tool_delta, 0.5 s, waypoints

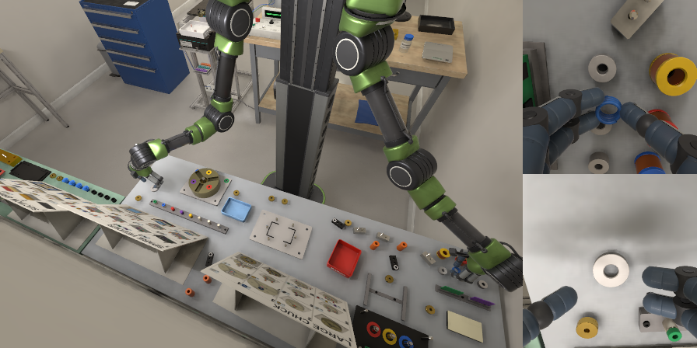R -537 916 614, 0 100 0, 94 0 -34, 50, tips 0 -34 131, 12 33 132, -12 33 132. L 637 918 228, 1 100 0, 41 0 91, 14, tips 0 17 145, 12 -13 147, -12 -15 147. Base. Camera 1808, -4 81 58, 100 4 0

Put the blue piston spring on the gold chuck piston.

R499501500500500500501t500500500i500500500m500501500 L541470470503494517486t500496499i500504499m500505499 B500500500
